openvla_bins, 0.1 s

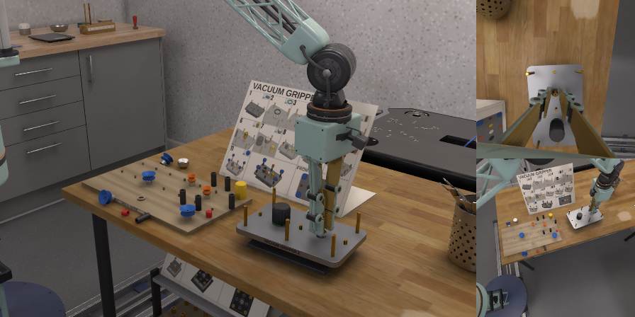R 182 137 1172, 0 93 38, -72 26 -64, 24. Base. Camera 650, 0 -93 -37

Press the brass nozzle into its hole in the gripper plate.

128 127 128 128 128 128 34 128 128 128
